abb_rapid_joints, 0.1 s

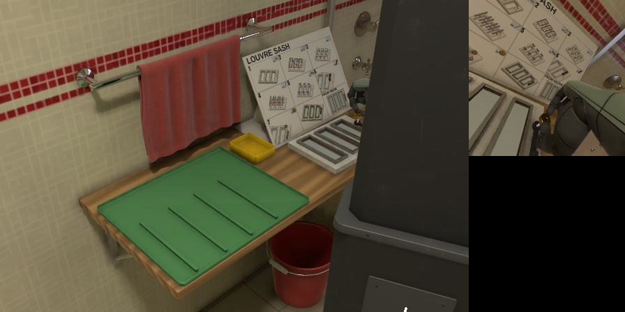R joints -9 29 75 27 -70 -40, 727 214 59, 7 7 -99, 66 74 10, 10, tips 23 36 129, 24 75 131, 8 54 76, -14 51 67. Torso joints 641. Base. Camera -752 54 832, 77 32 -55, 38 -93 0
MoveAbsJ [-9.3,29.2,74.8,26.9,-70.5,-40.4], vmax, fine, tool0;
g_MoveTo 9.8;
Set_thumb [22.7,35.8,128.6];
Set_index [23.5,75.0,131.0];
Set_middle [8.2,54.4,75.9];
Set_ring [-13.6,51.4,67.5];
Set_torso [640.7];
Set_base [0.0,0.0,0.0];

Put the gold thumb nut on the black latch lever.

MoveAbsJ [-9.3,28.9,74.0,27.0,-69.0,-41.0], vmax, fine, tool0;
g_MoveTo 0.0;
Set_thumb [23.3,40.7,126.7];
Set_index [24.2,70.9,129.3];
Set_middle [8.2,54.5,75.9];
Set_ring [-13.6,51.4,67.4];
